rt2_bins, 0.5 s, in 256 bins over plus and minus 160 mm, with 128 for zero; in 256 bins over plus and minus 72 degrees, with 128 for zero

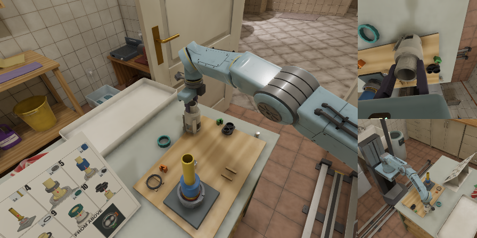R 756 -175 137, 0 0 -100, 0 -100 0, 40. Camera 411 306 603, 50 -54 -68, -79 -61 -9

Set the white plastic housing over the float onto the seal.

0 123 130 140 128 128 128 148
